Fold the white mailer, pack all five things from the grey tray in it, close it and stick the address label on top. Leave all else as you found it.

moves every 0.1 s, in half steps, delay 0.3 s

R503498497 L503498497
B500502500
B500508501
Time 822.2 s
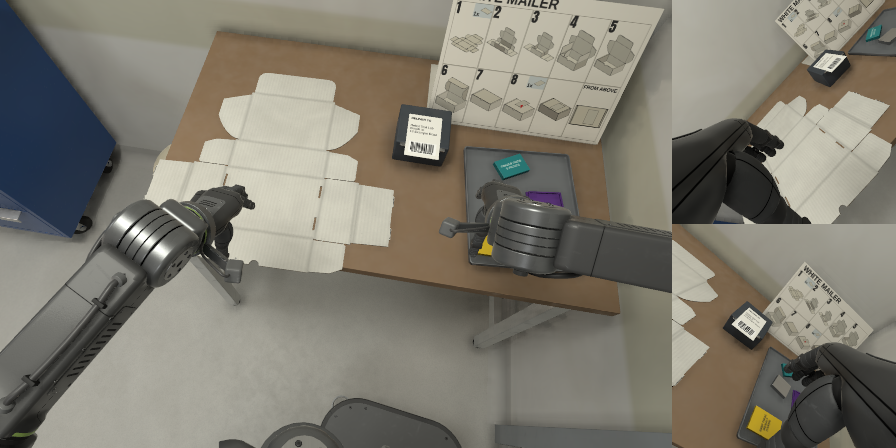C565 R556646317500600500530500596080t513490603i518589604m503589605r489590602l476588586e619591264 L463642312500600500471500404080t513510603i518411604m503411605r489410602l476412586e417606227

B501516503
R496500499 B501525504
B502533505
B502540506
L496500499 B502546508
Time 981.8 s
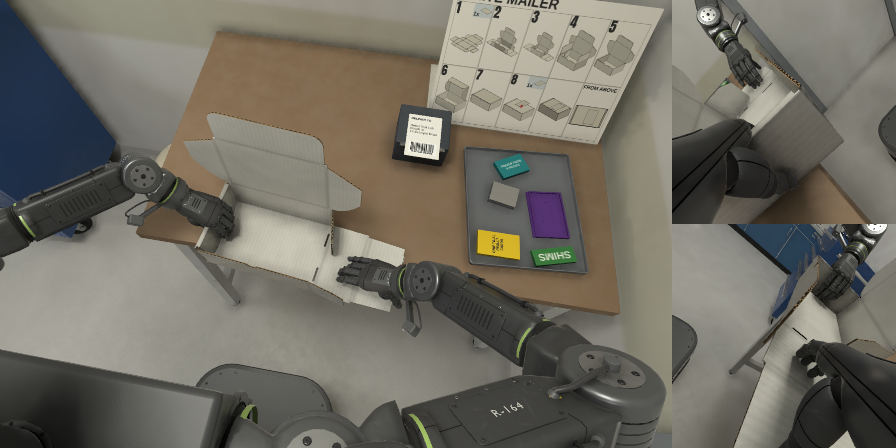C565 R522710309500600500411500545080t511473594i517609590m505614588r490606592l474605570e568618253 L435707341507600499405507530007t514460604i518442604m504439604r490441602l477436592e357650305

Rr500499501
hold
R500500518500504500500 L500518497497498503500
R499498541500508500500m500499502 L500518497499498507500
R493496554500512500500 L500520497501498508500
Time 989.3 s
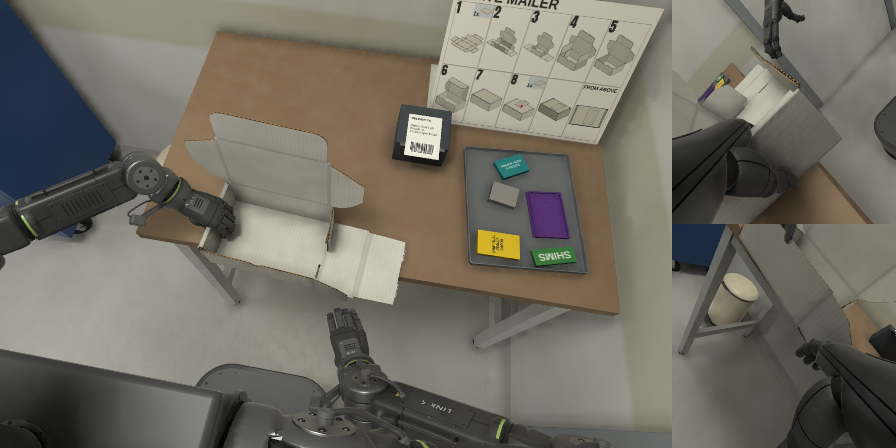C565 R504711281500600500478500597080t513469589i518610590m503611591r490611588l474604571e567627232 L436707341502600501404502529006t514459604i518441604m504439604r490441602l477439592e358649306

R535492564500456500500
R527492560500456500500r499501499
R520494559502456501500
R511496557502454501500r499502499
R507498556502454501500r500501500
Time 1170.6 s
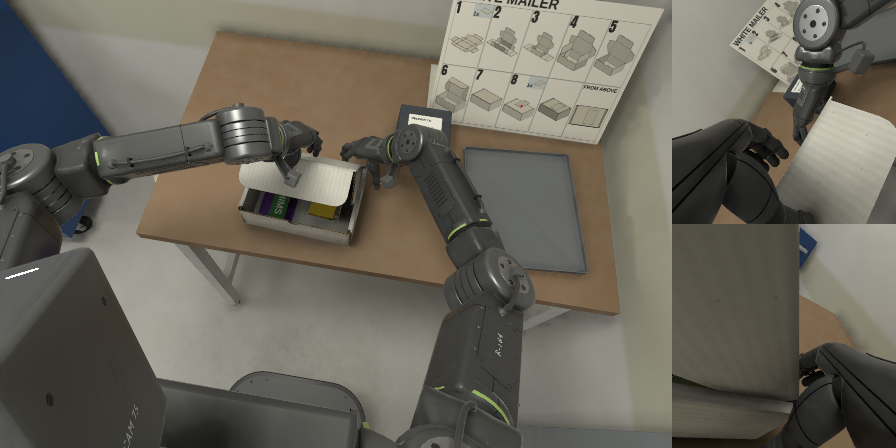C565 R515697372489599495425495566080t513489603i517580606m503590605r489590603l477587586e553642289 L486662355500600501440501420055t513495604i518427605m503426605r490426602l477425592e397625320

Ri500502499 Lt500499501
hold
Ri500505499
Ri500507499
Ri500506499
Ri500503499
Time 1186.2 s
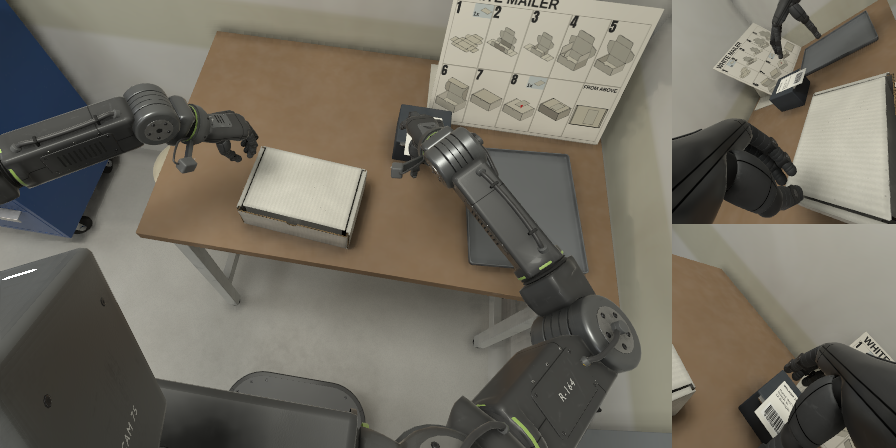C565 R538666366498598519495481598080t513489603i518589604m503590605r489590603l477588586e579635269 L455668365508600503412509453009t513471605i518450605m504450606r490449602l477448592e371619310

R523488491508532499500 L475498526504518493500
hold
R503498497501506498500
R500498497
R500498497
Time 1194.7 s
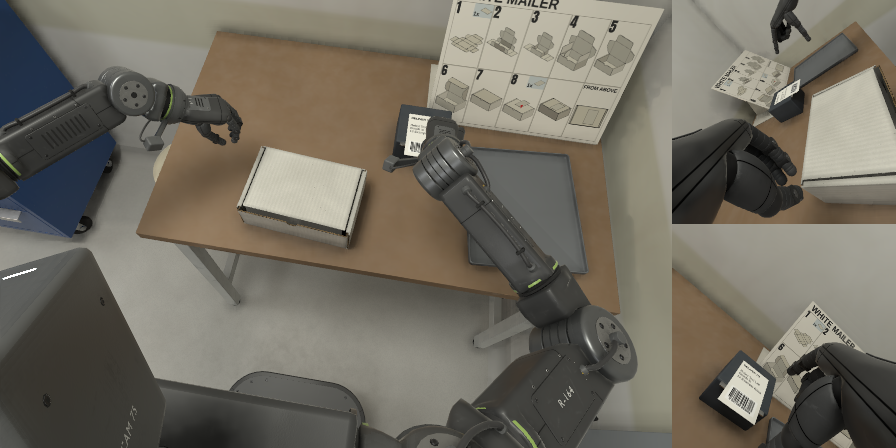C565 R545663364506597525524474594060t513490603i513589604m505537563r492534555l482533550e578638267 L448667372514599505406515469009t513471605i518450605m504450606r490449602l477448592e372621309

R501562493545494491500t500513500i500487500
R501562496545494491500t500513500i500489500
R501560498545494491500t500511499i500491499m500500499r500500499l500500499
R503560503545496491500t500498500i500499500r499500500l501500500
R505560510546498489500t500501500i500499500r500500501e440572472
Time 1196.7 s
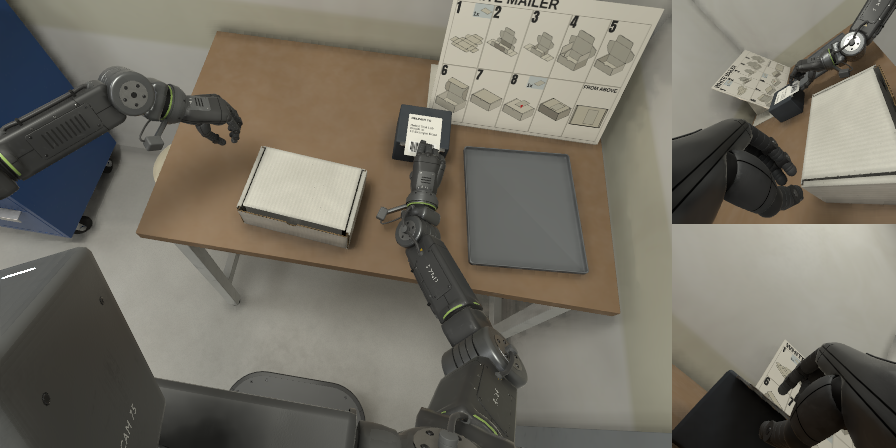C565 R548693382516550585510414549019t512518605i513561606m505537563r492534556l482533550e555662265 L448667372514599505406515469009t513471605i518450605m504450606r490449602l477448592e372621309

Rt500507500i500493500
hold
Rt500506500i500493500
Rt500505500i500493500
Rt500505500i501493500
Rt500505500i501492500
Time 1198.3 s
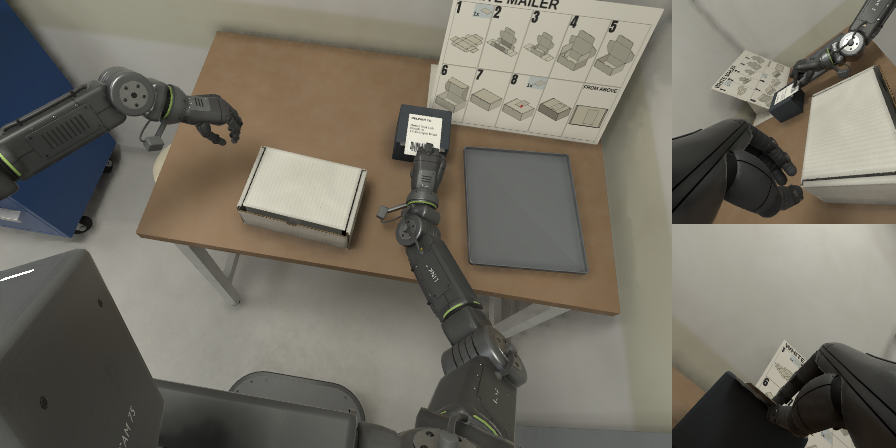C565 R548692382516550585510413549000t513534604i514544606m505537560r492534554l482533548e555662265 L448668372514599505406515469009t513471605i518450605m504450606r490449602l477448592e372621309

R496496483r500500498l500500498
R494494476m500500497r500500498l500500498
R493490468
R491482452m500500498r500500498l500501498
R489474443i504480491m500500498
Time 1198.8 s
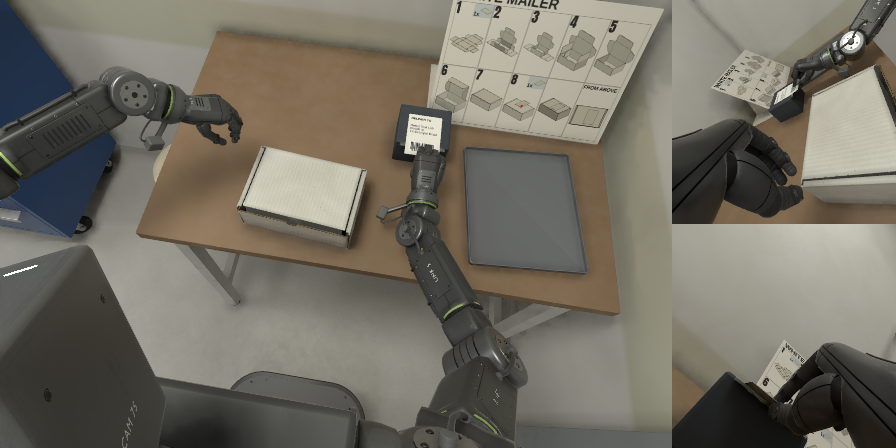C565 R548692381516550585510414549000t513535604i514545606m506537556r492534550l482533545e555662264 L448668373514599504406515469009t513471605i518450605m504450606r490449602l477448592e372621309

R487468439
R487458439t502514494i504482491m500501498r500501499l500501499
R488438437
R488414437499500502500
R488396437497500500500e551476449
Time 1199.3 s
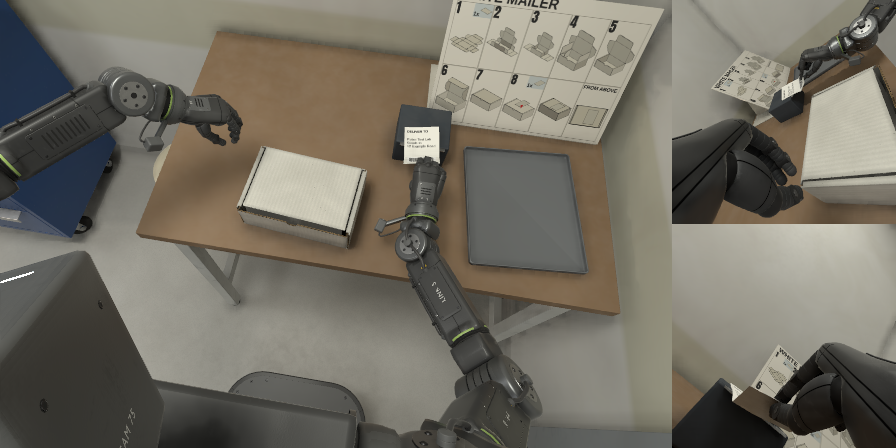C565 R546687370516551585510414550000t512535604i514542605m506537553r492534548l482534543e560664253 L448668372514599504406515469009t513471605i518450605m504450606r490449602l477448592e372621309

R490392444494500500500t503515494i503483492r499501499
R493422462
R496458480497498500500
hold
hold
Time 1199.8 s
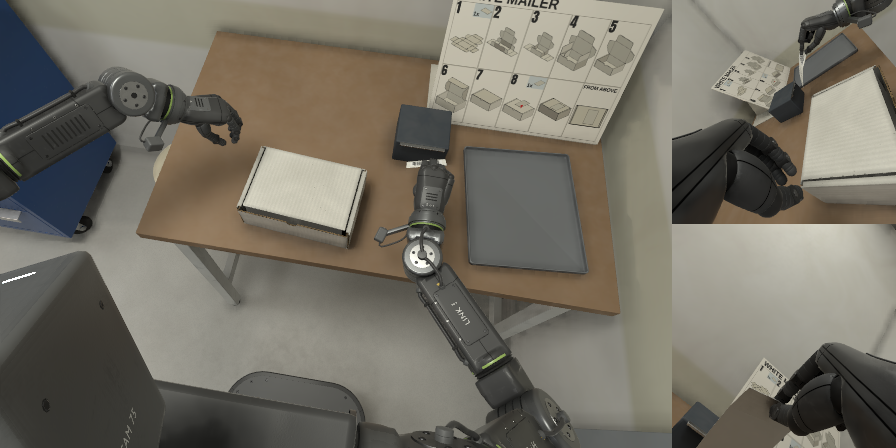C565 R544669358516553583510415552000t512535604i515542605m506538552r491535547l482535543e570660243 L448668372514599505406515469009t513471605i518450605m504450606r490449602l477448592e372621309

hold
hold
R471494467503502500500
R440490441503504500500
R409488425503506500500
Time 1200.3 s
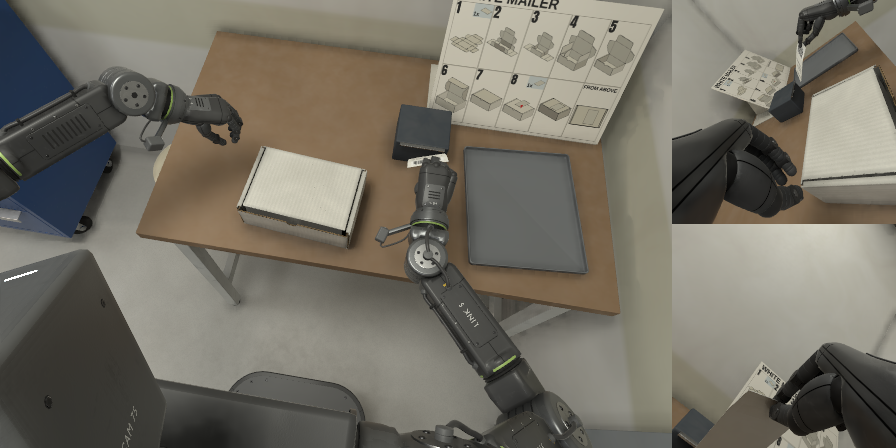C565 R544667358516553583510415553000t512535604i515542605m506538552r491535547l482535543e571659242 L448668372514599505406515469009t513471605i518450605m504450606r490449602l477448592e372621309

R393490434503506500500t505515494r500501500e451538484
R381496466503506500500e429548512
R374500500503504500500e409552538
R370500523503504500500e395550555
R367498528e391542559
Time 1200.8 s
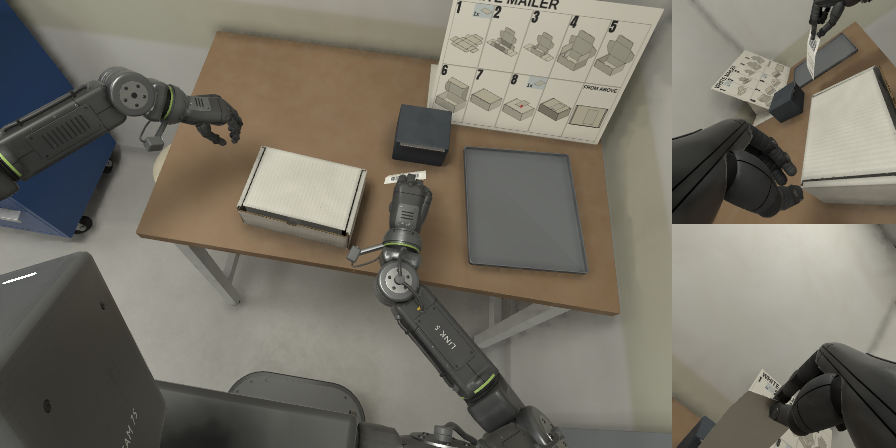C565 R527665346519552583512415551000t512535604i515542605m506538552r491536547l482535543e564665238 L448667372514599505406515469009t513471605i518450605m504450606r490449602l477448592e372621309

R366498530501502498500e388532560
R365502529e387524558
R368504531e387514558
R376506531502500501500e395506555 L504500498502502501500
R410516522502500501500 L517514499499512504500
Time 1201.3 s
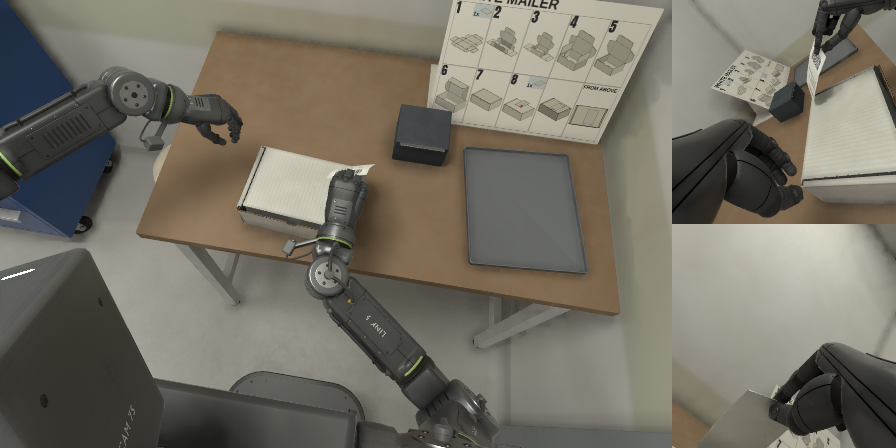C565 R500666352521551583512414549000t512535604i515542605m506538552r491536547l482535543e541674249 L448668372514599505406515469009t513471605i518450605m504450606r490449602l477448592e372621309

R448528511 L534528500499522507500
R482536500 L548542502498530509500
R498540493 L560546504499532507500
R500542487 L564542505500528506500e579518534
R500544484 L567532505500522503500e577514530
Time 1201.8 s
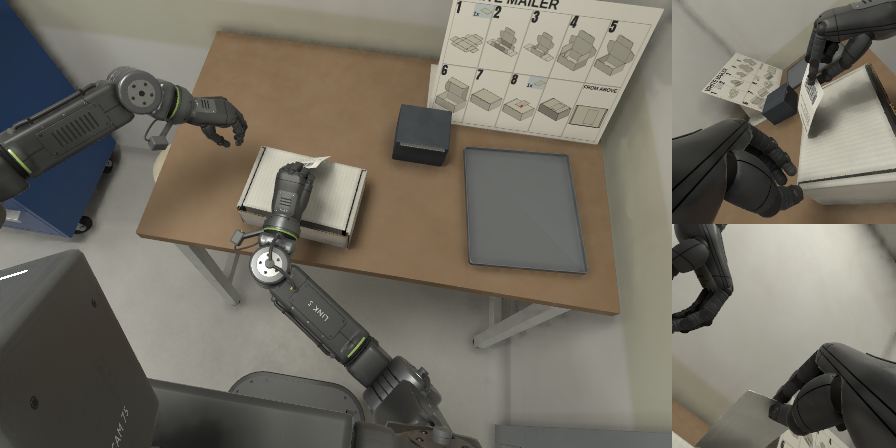C565 R482670356522550584513413548000t512535604i515542605m506538552r491536547l482535543e526675256 L452672373512599503403512478009t513471605i518450605m504450606r490449602l477448592e378623312

R500542482 L570524502502518501500e573510526
R500540479t506515493 L575518496502514501500
R500538476 L576516491502510501500
R497534476 L576514486500508500500
R497530479 L574516482500506500500
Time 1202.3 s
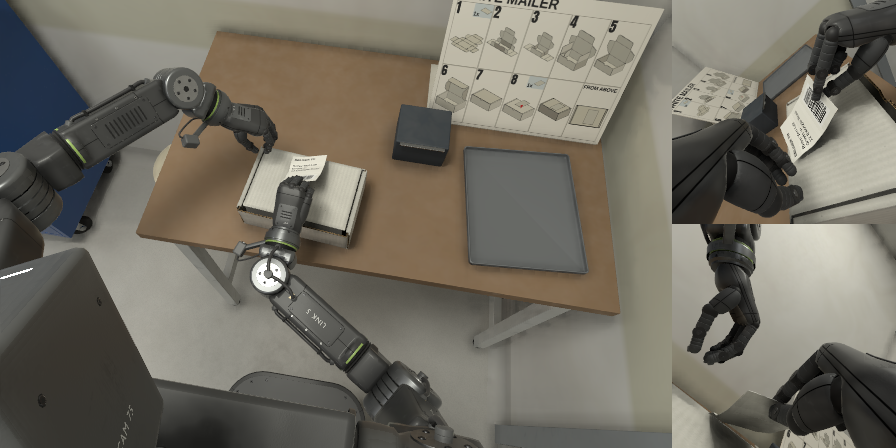C565 R482679353521550584513413548000t512535604i515542605m506538552r491536547l482535543e526675253 L466679374510600500401510495009t513471605i518450605m504450606r490449602l477448592e393626318

R496524480 L571520479
R498516487 L555530482
R499508492 L539536486501502498500
L521534491
L510526495
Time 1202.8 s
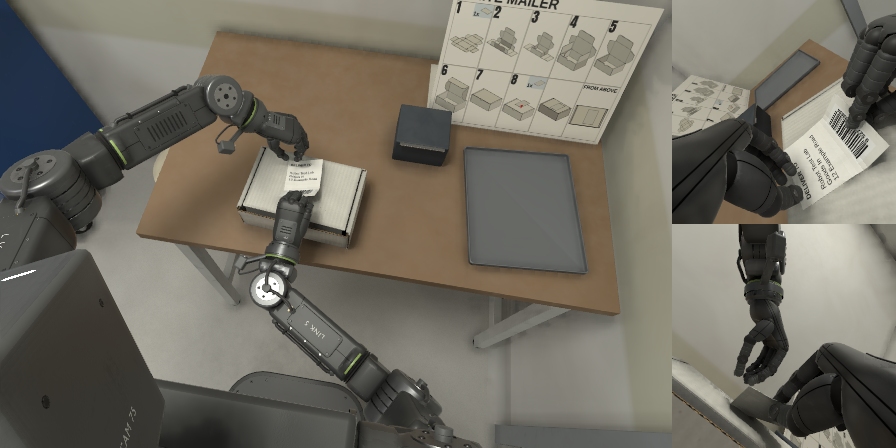C565 R481685349521550584513413548000t513534603i515541605m506538552r491536547l482535543e526676251 L480683371509600500400509499009t513471605i518450605m504450606r490449602l477448592e404629320

L503520497
L503516497
L500512497
hold
Lt499500500
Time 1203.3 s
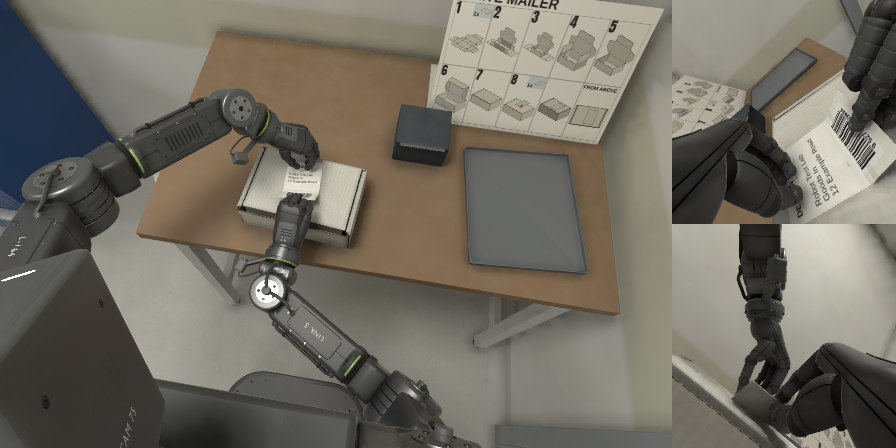C565 R481685349521550584513414549000t513534603i515542605m506538552r491536547l482535543e526676251 L483688371510599500401510500008t513471604i518450605m504450606r490449602l477448592e408632320

hold
Lt499501500m500499499
hold
hold
Lt500501500
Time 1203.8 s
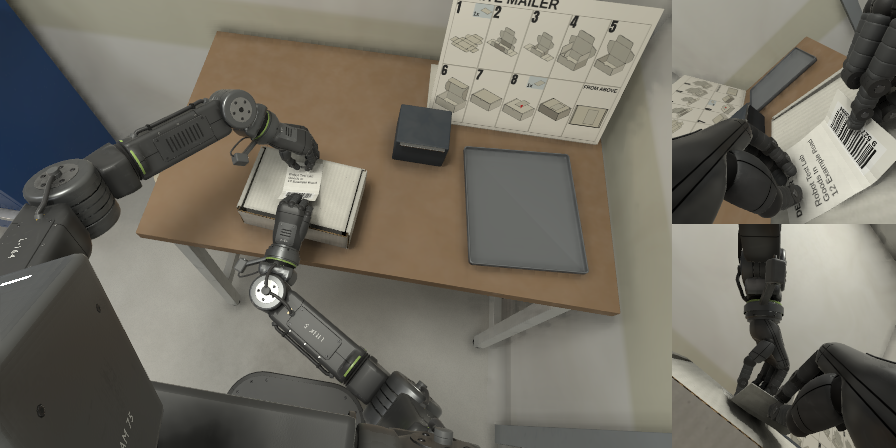C565 R481685349521550584513414549000t513534603i515542605m506538552r491536547l482535543e526676251 L483689370510599500401510500008t513471604i518450605m504450605r490449602l477448592e408632320

R502500501 Lt500494498i500502499m500501500
Lt501488496i499506498m500503499
Lt502482493i499509497m500505499
R503500500 Lt502486494m500504499
Lt501492497m500502500
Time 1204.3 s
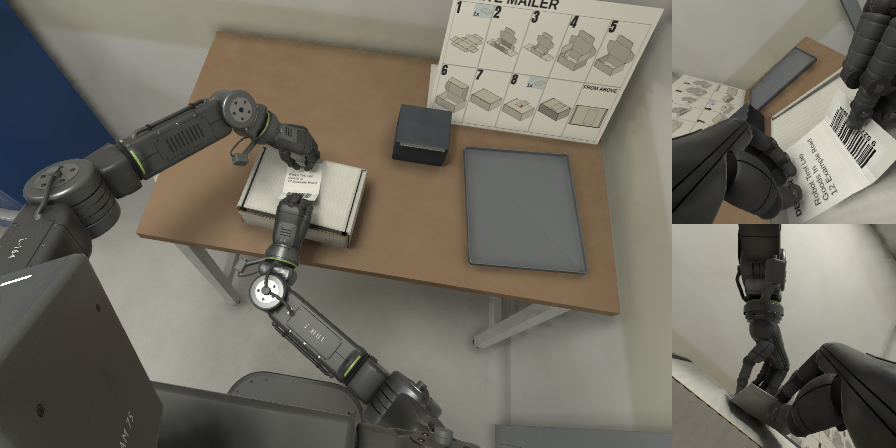C565 R481686349521550584513414549000t513534603i515542605m506538552r491536547l482535543e526676251 L483689370510599500401510500002t513466602i518452604m504451604r490449602l477448592e408632320

Lt500511504i500496502m500496502
Lm500495503
Rt503508497i501491496 Lm500494503
Rt500501500i500499500 Lt500509503i501497501m500495502
Rt500499500i500501500 Lt499509503
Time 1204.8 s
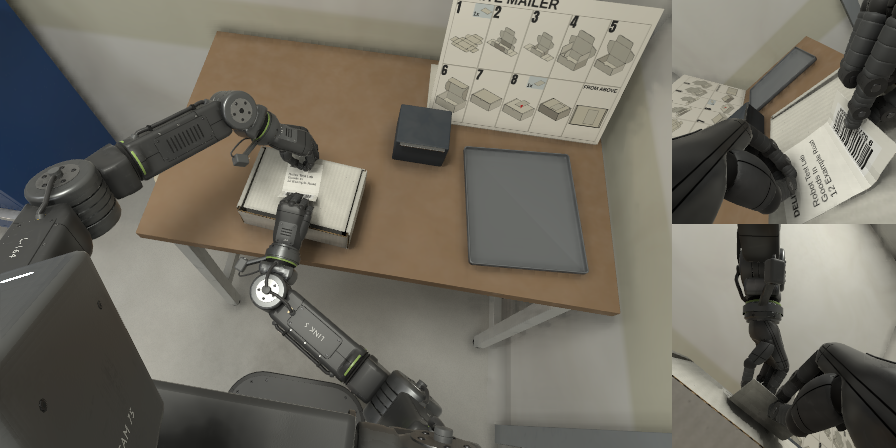C565 R481686349521550584513414549000t514534603i515542605m506538552r491536547l482535543e526676251 L483689370510599500401510500000t513464602i517452605m504452604r490449602l477448592e408632320

Rt500498500i500501500 Lt499510503
Rt500498500i500502500 Lt499511503i500501500
Rt500498500i500504500 Lt499512503i500501500
Rt499492500i498513499m500499504r500498502l500500502 Lt499513503m499499501
Rt499490500i498516498m500498506r500498503l500499503 Lm499500500
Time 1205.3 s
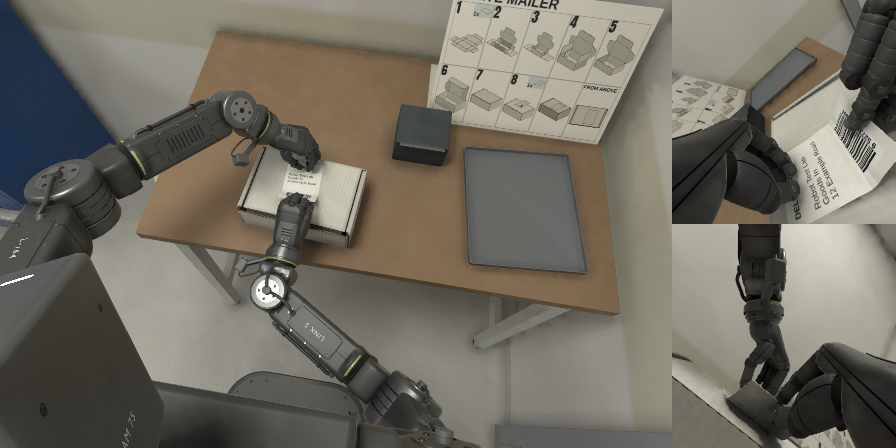C565 R481686349521550584513414549000t514531604i515542605m506538552r491536547l482535543e526676251 L483689370510599500401510500005t513467603i518449606m504448606r490449602l477448592e408632320

Rt498489501i498509499m500499507r500499506l500498505 Lt499514502m500502499
Rt498492501r500499505
R498500493i500499501m500501503l500500502 Lt499515502
R493500481t498497500m500500502r500500502l501500501
R490498468t498499500l501500501 Lt499515503
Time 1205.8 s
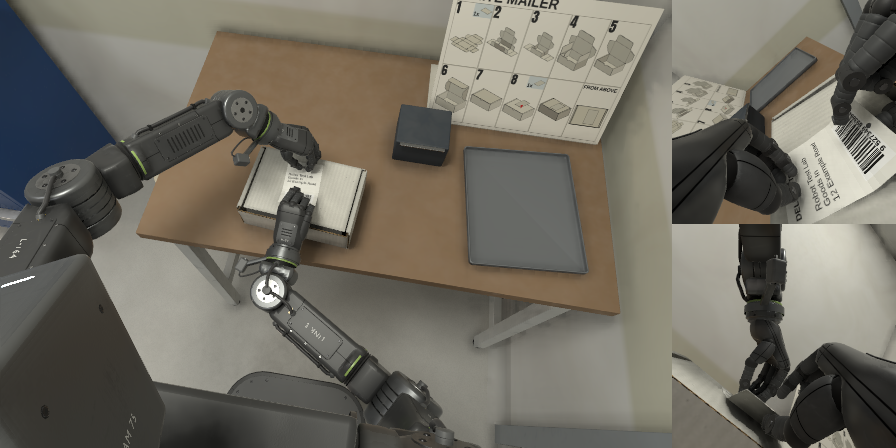C565 R481686349521550584513414549012t513521604i513555605m506536559r491534553l482533548e526676251 L483689370510599500401510500007t513469604i518450606m503449606r490449602l477448592e408632320

R487494457t498500500m500500502r500500501
R492480464497500500500t498501500r500500501l500500501
R497458485493500502500t499503500l500500501 Lt494510501
R509452523486500504500t501506500 Lt494510501
R517464560479500506500e493492536 Lt493509501
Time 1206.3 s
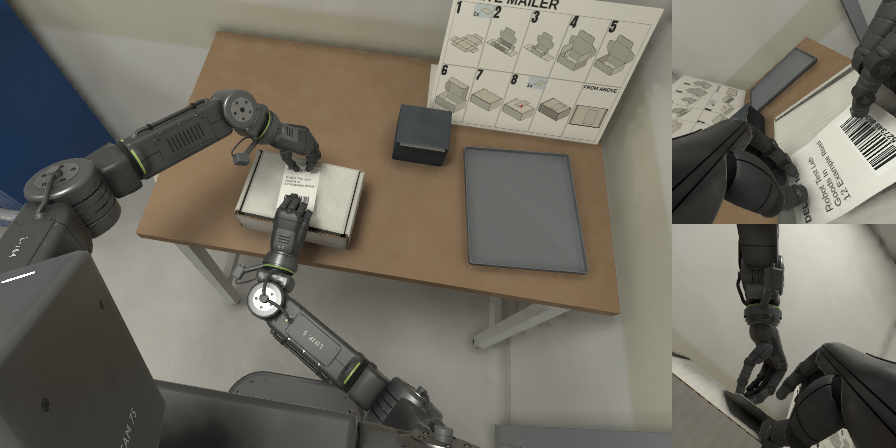C565 R480685344521550584513414549014t512519605i513554605m506537562r491534555l482533549e526677247 L483689370510599500401510500011t516474605i518450606m503449605r490449602l477448592e408632320

R522486585479500506500e491486556
R523508599 Lt492508501
R519522588493500502500
R513526559 Lt491507501
R508524531
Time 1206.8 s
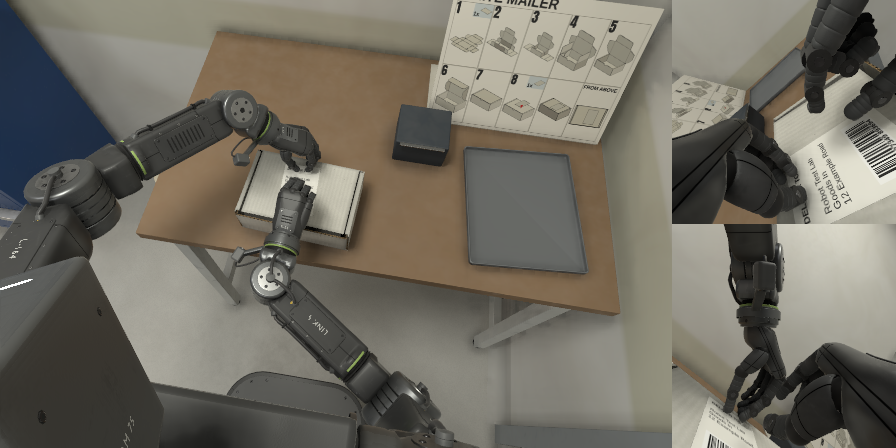C565 R483680355520560577515420558008t513525605i513554605m506537563r491534555l482533550e525675254 L483689370510599500401510500011t516474605i518450606m503449605r490449602l477448592e408632320

R505522512 Lt490507500
R505520507 Lt489506500
R503520505 Lt489506500
R500518497 Lt488506500
R495512485 Lt488505500
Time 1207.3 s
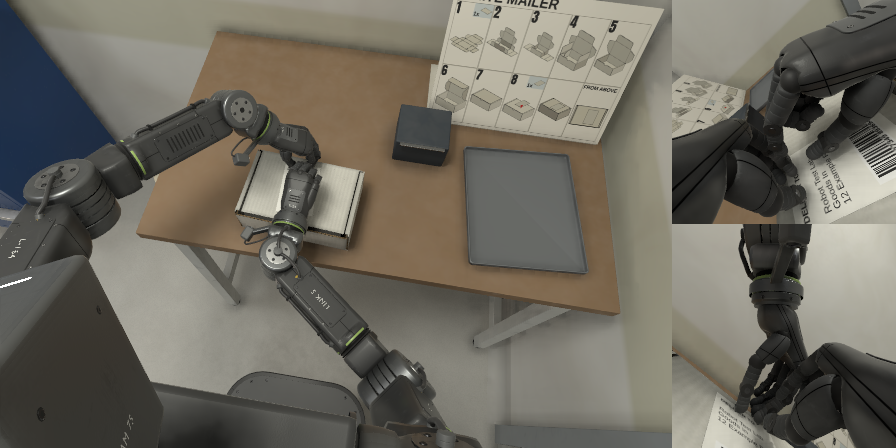C565 R485685363519561577516421559008t513525605i513554605m506537563r491534555l482533550e524674259 L483689370510599500401510499011t515473605i518450606m503449605r490449602l477448592e408632320

R489508470
R487502460 Lt491505500
R486502459
R487502460 L499508502
R490504460 Lt492504500
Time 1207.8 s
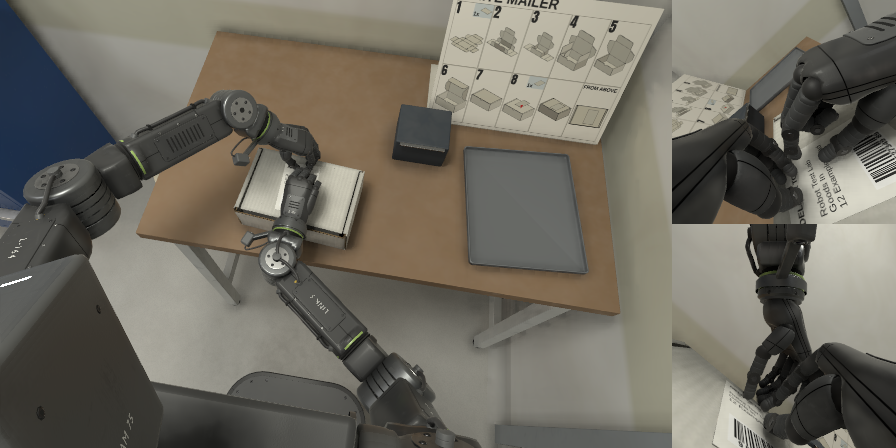C565 R484687359519561577516421559007t513525605i513554605m506537563r491534555l482533550e524675256 L483689370510600500400510499010t512473605i518450606m503449605r490449602l477448592e408632320

R493504459
R495502466
R497502479
hold
Lt492503500
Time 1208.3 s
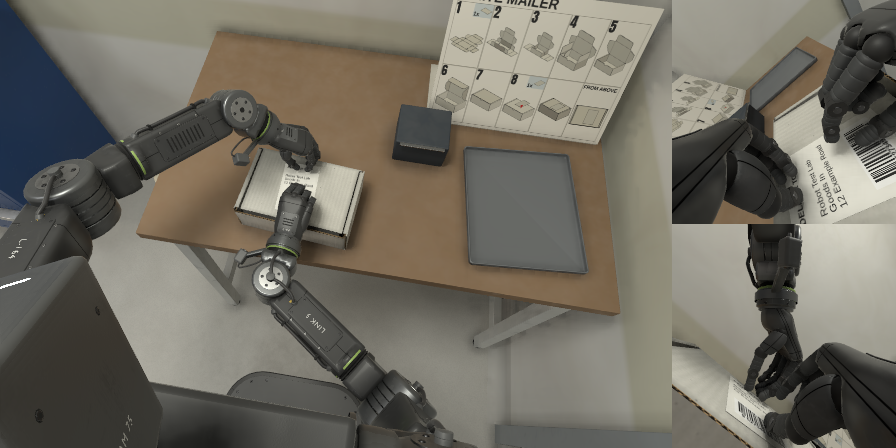C565 R482687351519561577516421559007t513526604i513554605m506537563r491534555l482533550e524676250 L483689370510600500400510499010t512473605i518450606m503449605r490449602l477448592e408632320

R500500500
Rt500498500
hold
R500502500 L500500500t493503500
R501504498t500498500 L500492500
R500506497 L500486500
R498506496t499497501 L500480497
Rt499495501 L498482496t502500500
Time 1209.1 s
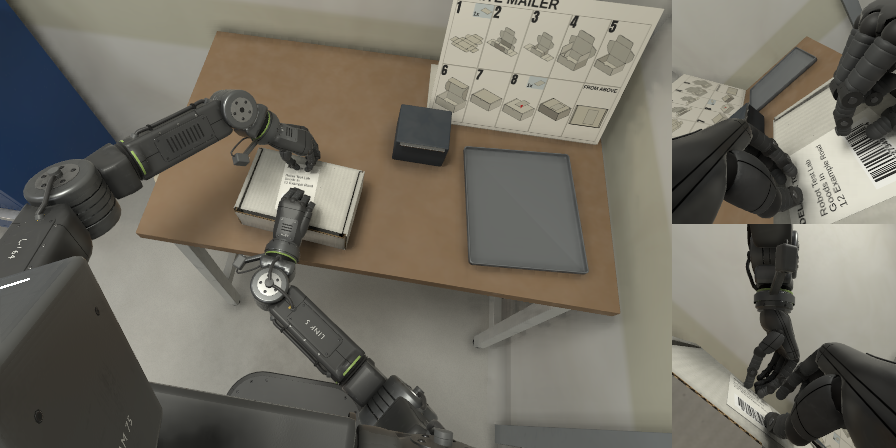C565 R481688350519561577516421559006t513526604i513554605m506537563r491534555l482533550e524677249 L483689370510600500400510499010t511472605i518450606m503449605r490449602l477448592e408632320

Rt499494502 Lt506497500
Rt500492502 Lt506497500
Rt500491502
Lt502499500
Rt500490502
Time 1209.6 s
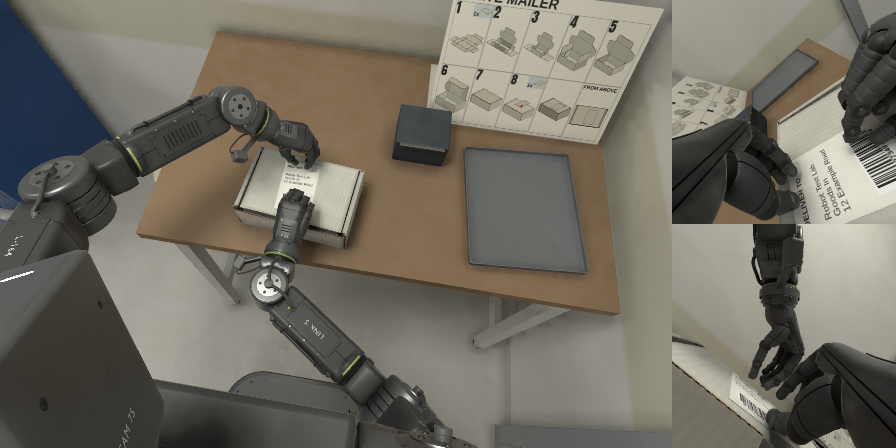C565 R481688350519561577516421559003t512529603i513554605m506537563r491534555l482533550e524677249 L483686370510599500401510500011t510473605i518450606m503449605r490449602l477448592e407631320

R505480497t500482501i500505500e509498505 L500482497t501505500i500495500m500496500r500495500l500495500e495484506
R513442498498498499500t500474500i499511500e517498504 L494454498t500510500i500489500m500490500r500491500l500490500
R538422496496496499500t500467499i499516500e541496498 L472436499502494501500t500515500i500485500m500486500r500490500l499486500
R573428494492490501500t500479498i500513500 L438440499500490500500t500517500i500483500m500485500r500487500l499483500
R607450492489486504500t500498500 L408454500500484500500m500488500r500488500l500488500
R627466490489484504500t500508501 L392466500500482500500r500490500
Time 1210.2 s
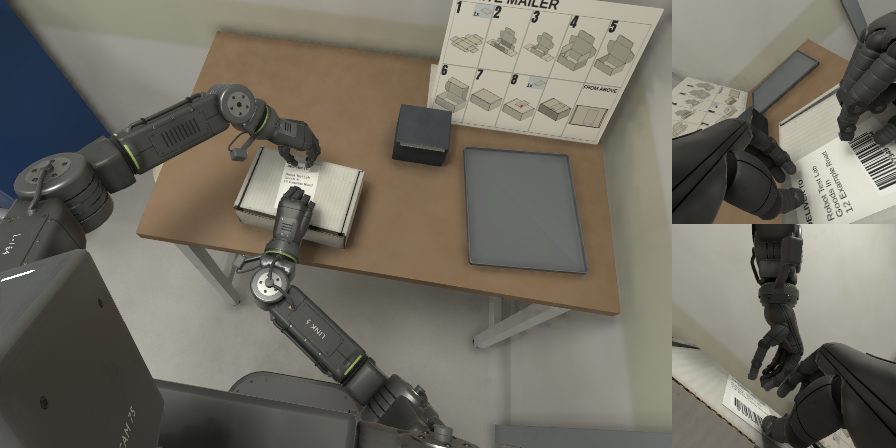C565 R482684350519562576515421560026t513511605i513562605m506537563r491534555l482533550e527676249 L483682370510599500401510500023t513479605i518443606m503442605r490443602l477440592e404627321

R633470490489484504500e631464476 L387470500500478500500
R633468490490486502500t500505500e633452477 L388470499500476500500l500499500
R630464487490490502500e630440477 L391468498498474499500l500500499
R629462485490492499500e624430475 L394468501498472499500
R628462480490494499500e618422470 L398466502498468499500
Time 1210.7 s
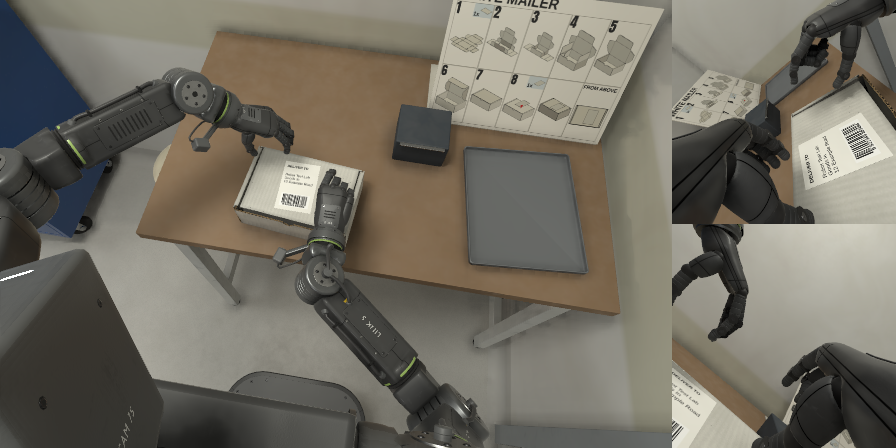C565 R504674348510568572511427567037t513505604i513572605m506537563r491534555l482533550e551671244 L463673371510599502401510487052t513493605i518429606m503428605r490428602l477426592e383623316

R627460478492494501500e613412463 L401468505498466499500l500499500
R605466479493496502500 L420472505500472497500l500499500
R566478485 L451482502500482500500
L477492499500492500500l499498499
R508498497498500499500
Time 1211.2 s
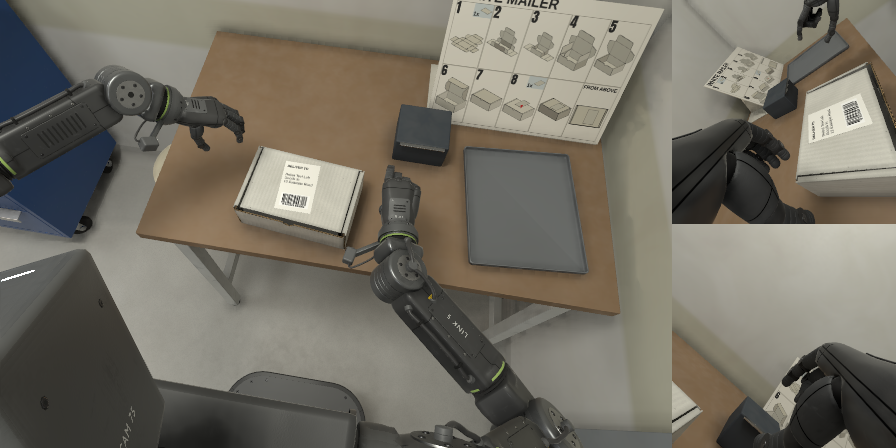C565 R531667345506573568507432573035t513507604i513572605m506537563r491534555l482533550e575655238 L442667371510599504407511466052t513493605i518428606m503428605r490428602l477428593e367618306

hold
Ll500499499
hold
Ll500499500
L503498497l500499500
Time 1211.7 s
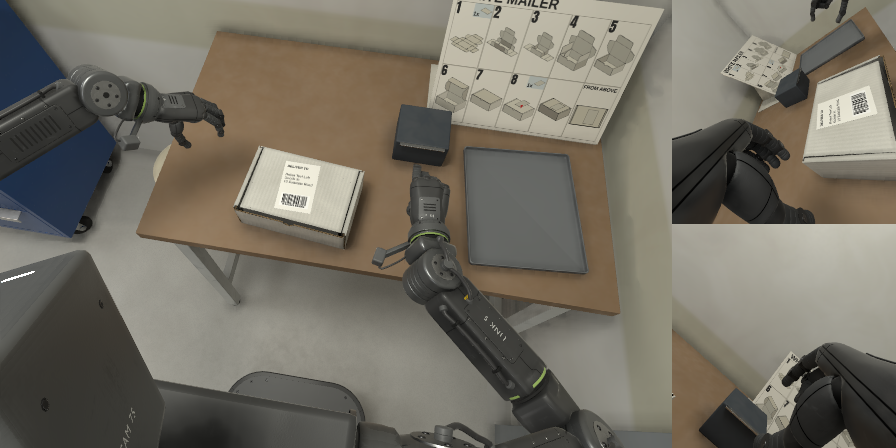C565 R537665344505574567506433574035t513507604i513572605m506537563r491534555l482533550e578652236 L437665372510599505409511461052t513493605i518428606m503428605r490428602l478429593e366617305

hold
R500500497 Ll499498499
L501498498
hold
Ll500499500
hold
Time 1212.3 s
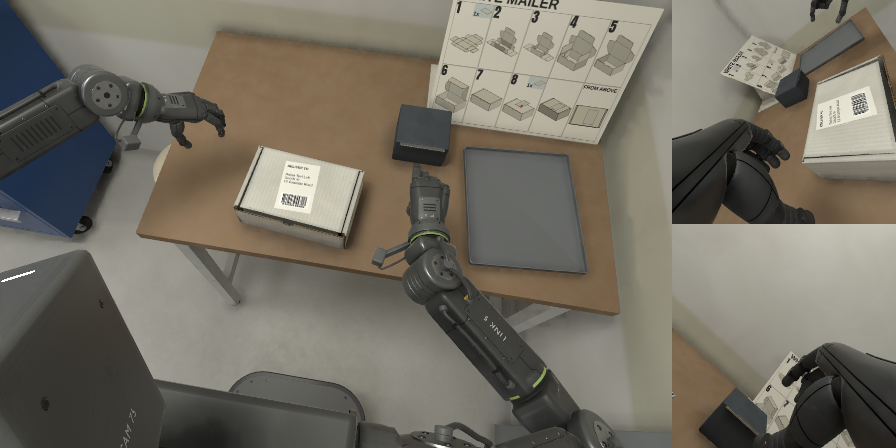C565 R537665344505574567506433574035t513507604i513572605m506537563r491534555l482533550e578652236 L438665372510599505409511461052t513493605i518428606m503428605r490428602l478429593e366617305

hold
Ll499498499
Ll499498499
hold
Ll500499500
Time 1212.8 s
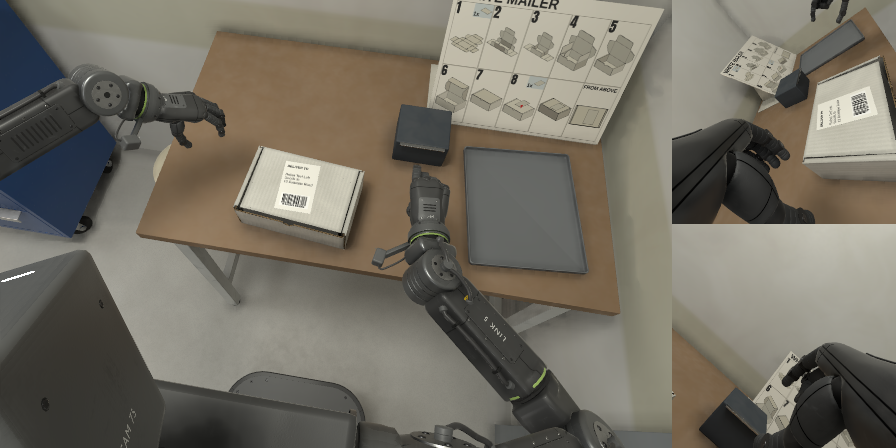C565 R537665344505574567506433574035t513507604i513572605m506537563r491534555l482533550e578652236 L438665372510599505409511461052t513493605i518428606m503428605r490428602l477428593e366617305

hold
hold
Ll500498499
Ll500498499
hold
Ll499499500
Ll499499500
hold
Ll500498499
Ll500498499
hold
Ll500499500
hold
hold
Ll499498499
Ll499498499
hold
Ll500499500
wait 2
Ll499498499
Ll499498499
hold
Ll500499500
done
